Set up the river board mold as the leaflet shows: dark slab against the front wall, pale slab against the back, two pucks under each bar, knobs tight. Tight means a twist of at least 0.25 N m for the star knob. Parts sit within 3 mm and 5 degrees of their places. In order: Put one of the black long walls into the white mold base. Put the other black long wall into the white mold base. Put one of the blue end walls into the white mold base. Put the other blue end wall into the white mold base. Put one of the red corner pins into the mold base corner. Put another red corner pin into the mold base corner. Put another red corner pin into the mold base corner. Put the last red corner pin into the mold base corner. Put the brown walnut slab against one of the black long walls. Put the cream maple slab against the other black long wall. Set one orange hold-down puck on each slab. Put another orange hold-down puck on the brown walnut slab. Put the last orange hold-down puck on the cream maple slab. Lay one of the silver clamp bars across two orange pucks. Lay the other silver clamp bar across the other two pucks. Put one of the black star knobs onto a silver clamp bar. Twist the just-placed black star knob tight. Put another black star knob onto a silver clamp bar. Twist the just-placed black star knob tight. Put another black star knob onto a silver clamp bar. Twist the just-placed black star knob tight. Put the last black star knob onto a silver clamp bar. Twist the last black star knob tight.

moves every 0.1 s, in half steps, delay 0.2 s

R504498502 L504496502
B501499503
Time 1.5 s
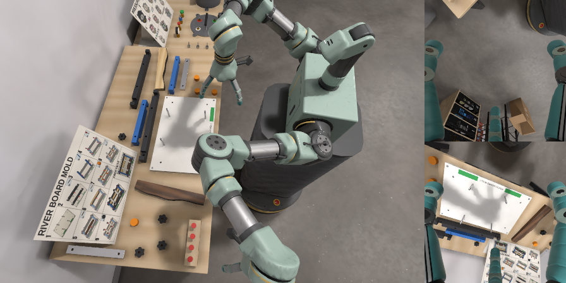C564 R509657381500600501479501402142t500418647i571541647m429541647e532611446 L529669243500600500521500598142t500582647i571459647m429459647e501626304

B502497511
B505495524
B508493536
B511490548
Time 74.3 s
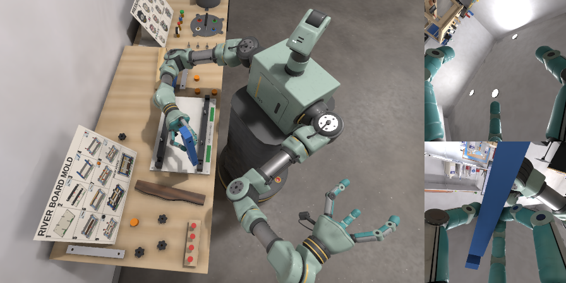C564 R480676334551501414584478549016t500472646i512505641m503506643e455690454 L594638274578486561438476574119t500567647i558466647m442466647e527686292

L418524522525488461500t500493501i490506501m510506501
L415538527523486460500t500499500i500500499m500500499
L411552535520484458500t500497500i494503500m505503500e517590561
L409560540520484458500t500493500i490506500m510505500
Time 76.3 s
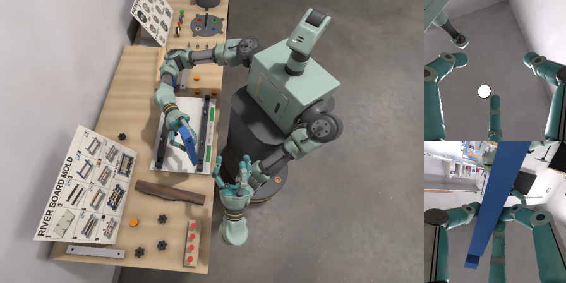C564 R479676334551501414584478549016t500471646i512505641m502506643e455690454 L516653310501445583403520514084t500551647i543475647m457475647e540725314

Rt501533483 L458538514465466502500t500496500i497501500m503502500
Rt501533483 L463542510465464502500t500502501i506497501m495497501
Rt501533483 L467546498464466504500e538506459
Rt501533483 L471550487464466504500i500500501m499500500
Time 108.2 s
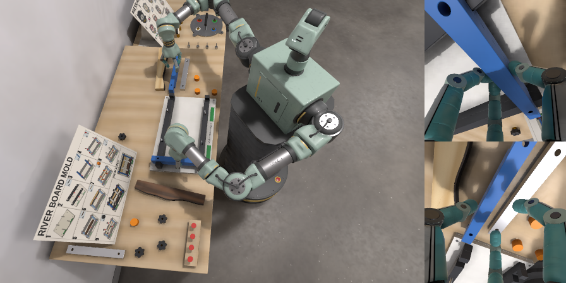C564 R444724479499600500600501492055t500464646i531518647m469518646e502651517 L463731341493600503488502401015t500528646i504494643m492494643e522679296

L503500499i491526485m511523485
L500502500t500464479i492525486m510523486
L500504500t500470484i497521491m505518491
L500504500t500472487i498519493m503517493
L500504500
L498504499t500471485i498520492
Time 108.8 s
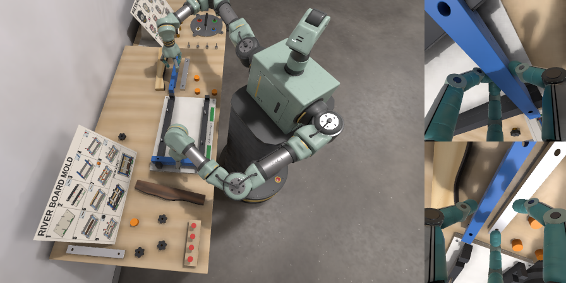C564 R444724479499600500600501492055t500464646i531518647m469518646e502651517 L462731341493600503488502401015t500528645i505494643m492494643e522680297

L498504499t500469484
L498504499
L501504498e499496502
L501504498i496521490m505518491
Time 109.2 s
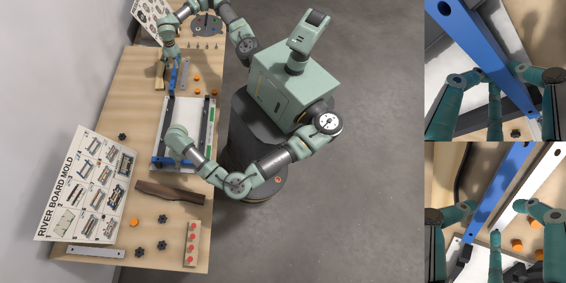C564 R444724479499600500600501492055t500464646i531518647m469518646e502651517 L462733341493600503488502401015t500528646i505494643m492494643e522680297

L501504498t500466481i492523488m509520489
L500504500t500464479i489524485m512521486
L500506500i488525483m513522485
Lm512522485
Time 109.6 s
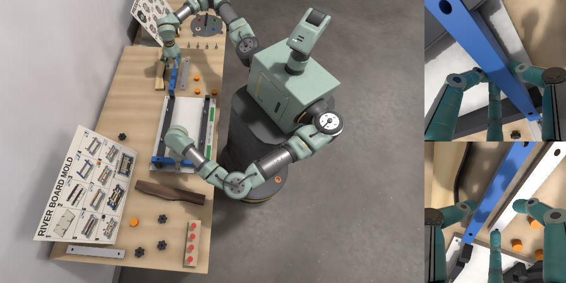C564 R444724479499600500600501492055t500464646i531518647m469518646e502651517 L462734341493600503488502401015t500528646i505494643m492494643e522680297

L500506500i489526483
Li490526484m511522486
hold
L501498498t500463478m510523486
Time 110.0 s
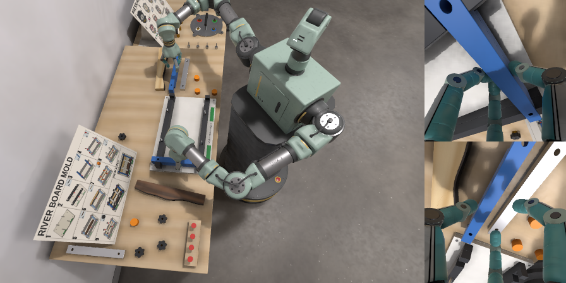C564 R444724479499600500600501492055t500464646i531518647m469518646e502651517 L462734341493600503488502401015t500528645i505494643m492494643e522680297

hold
hold
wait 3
L503498499
L504498500
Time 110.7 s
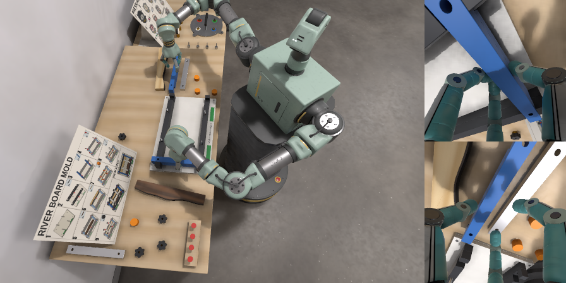C564 R444724479499600500600501492055t500464646i531518647m469518646e502651517 L462734341493600503488502401015t500528645i505494643m492494643e522680297

hold
L507498499
Lt500468483i495522490m505519491
L509498500t500472486i498519492m502516493
hold
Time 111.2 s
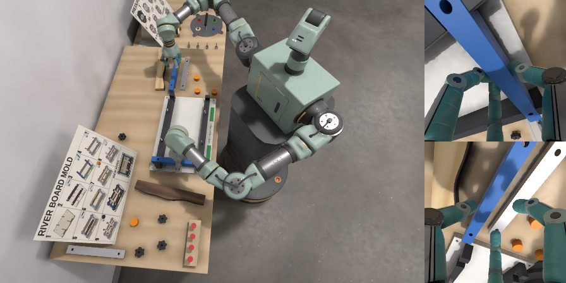C564 R444724479499600500600501492055t500464646i531518647m469518646e502651517 L462734341493600502488502401015t500528645i505494643m492494643e522680297

L507498499
Lt500470484
Lt500468483i496521491m505518492
Lt500466481i493523488m508519490
Lt500470485i497521491m504518493
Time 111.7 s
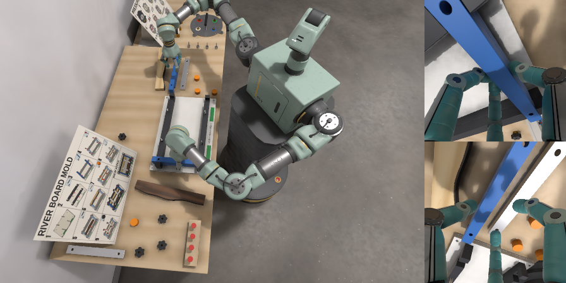C564 R444724479499600500600501492055t500464646i531518647m469518646e502651517 L463734341493600502488501401015t500528645i505494643m491494643e522680296

Lt500468482i493523488m508520490
Lt500465480i490525485m511521487
Li492524486m509521488
Lt500471486i497520492m504517493
Lt500472486i498520492m503517493
Lt500470485i496521491m505518492
Lt500465480i491523486m510520488
L503498499t500463478i488525483m513522485
hold
Li489526484m512522486
Lt500468483i495523490m506520491
Lt500472486i498520492m503517493
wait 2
Lt500485494i498509496m503506497
Lt500499500i499500500m501500500
Lt500501500i501499500m499499500
Lt500503500i503499500m497499500
Lt500503500i504499500m496499500
Lt500508500i513495501m487494501
Lt500511500i526489502m480490502
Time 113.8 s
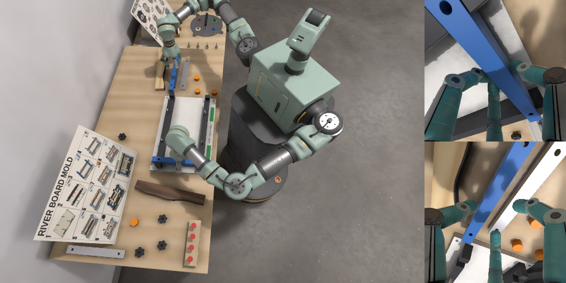C564 R444724479499600500600501492055t500464646i531518647m469518646e502651517 L463734341493600502488502401020t500531646i506492644m491492643e522680296

Lt500507500i522491502m483492502
Lt500500501i513495502m490495502
Lt500496501
Lt500495501m498499501
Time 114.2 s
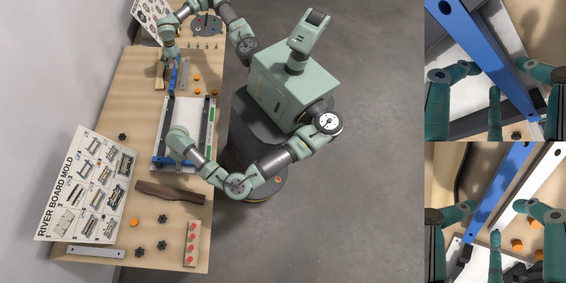C564 R444724479499600500600501492055t500464646i531518647m469518646e502651517 L463734341493600502488502401053t500541646i527483646m473484645e522681296

Lt500497500
hold
hold
hold
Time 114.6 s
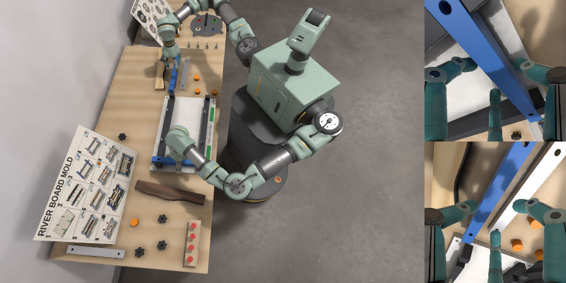C564 R444724479499600500600501492055t500464646i531518647m469518646e502651517 L463734342493600502488502401056t500536647i531482647m469482647e522681296

hold
L502498501
hold
hold
L503498499
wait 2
R503500499 L503490499
R503506499 L501480498
R501514498 L501462498
R501518498 L500446500
R499524497 L503428504
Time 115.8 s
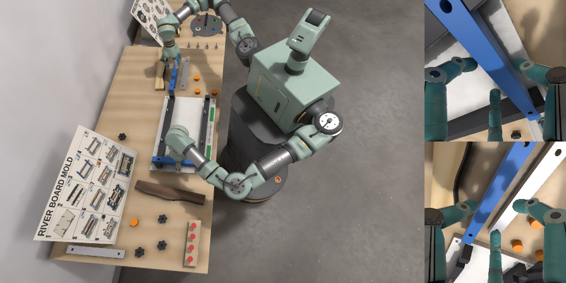C564 R444725479499600500600501492055t500464646i531518647m469518646e502651517 L462733341493600502488502401056t500536647i531482647m469482647e522680296

R499528497500498500500 L504412505
R499530497 L509404500
R502532501 L515404492
R504530502 L530416477500504500500
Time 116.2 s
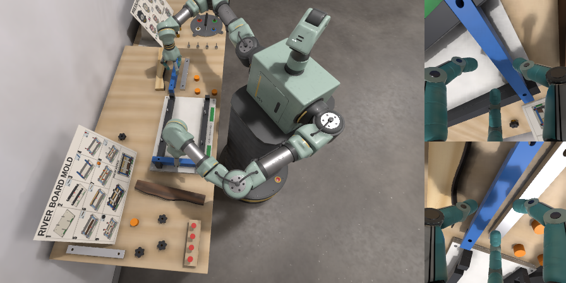C564 R443729479499600500600501493055t500464646i531518647m469518646e501652517 L462721342493600502488502401056t500536647i531482647m469482647e521673296

R506530501 L547434464500510500500t500499500
R505526498 L567458447500516500500
R505522498 L580478434498520499500i499501500m501501500
R504518497 L589490427499520497500
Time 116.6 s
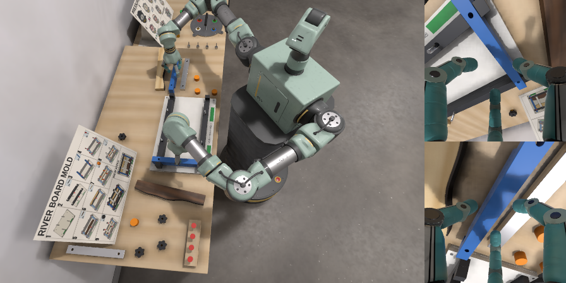C564 R443735479500600500600500493055t500464646i531518647m469518646e499653516 L467708338493600502485501401055t500535647i531482647m469482647e523663292

R504512497 L592494424499522497500t500499500
L596496426499522497500e578504426
R503502499 L598496425499522497500i499501500m501501500
L600496426497520496500i499500500m501500500
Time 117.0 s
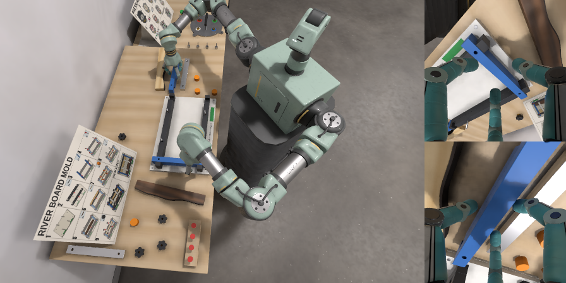C564 R444738479499600500600501493055t500464646i531518647m469518646e498653516 L481707326493600503473501404053t500535647i530483647m470483647e533661279

L603494426499520497500t500499500i499501500m501501500
L602494427499522497500m501500500
L601496425499522497500i499501500m501501500
L600496426499522497500m501500500
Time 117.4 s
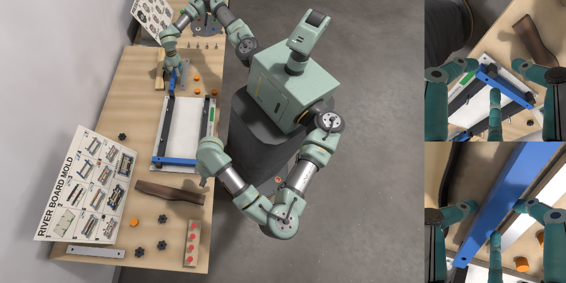C564 R444739479499600500600501493055t500464646i531518647m469518646e498654516 L497706314495600503462500408051t500534647i529483647m471483647e548661267

L602496427496522498500t500499500i499500500m501501500
L602498427498520499500m500499500
L600498426496520498500i499501500m501501500
L598500427499520497500i500500501m499500500
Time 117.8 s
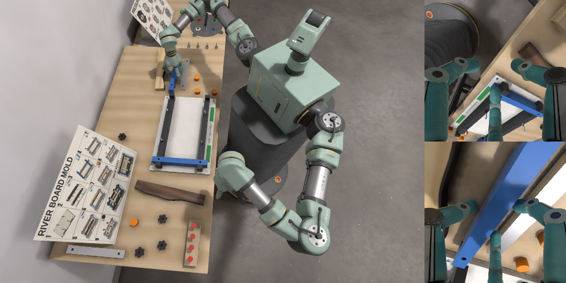C564 R444739479499600500600501493055t500464646i531518647m469518646e498654516 L513706302496600502450500413049t500533647i528484647m472484647e567660257

L593498427499522497500t500499500i499501500m501501500
L593498427499522497500i499500500m500499500
L595498428499522497500i498501499m501500500
L597498429496522498500i500500499
